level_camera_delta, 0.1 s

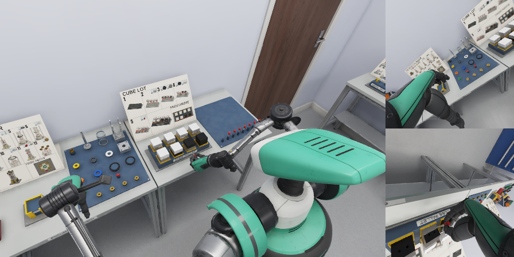R 70 921 676, -35 36 87, -59 63 -50, 4, tips 15 36 124, 23 56 126, 6 54 125, -10 42 57, -22 42 51. L -310 684 324, 0 100 -1, 51 -1 -86, 96, tips 15 12 123, 21 -106 124, 4 -106 125, -13 -107 122, -28 -104 102. Base. Camera 1017, 4 72 69, 100 -6 0

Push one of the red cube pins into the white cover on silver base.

R476507480516490498496t499506498i499495498m500497499r500500500l500500499 L500500500500500500500
